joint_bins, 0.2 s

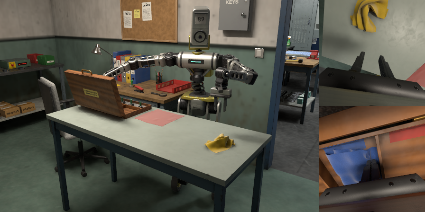R joints 59 78 -82 45 104 -70 -21, 333 -675 23, 1 3 -100, -26 -96 -3, 2. L joints 76 39 -63 74 74 -104 25, 540 271 171, 0 1 -100, -9 -100 -1, 40. Torso joints 465. Base. Camera 2089 549 680, -88 -37 -30, -39 92 -1

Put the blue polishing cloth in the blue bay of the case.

133 134 130 138 121 123 135 14 128 129 128 128 128 128 128 93 128 128 128 128
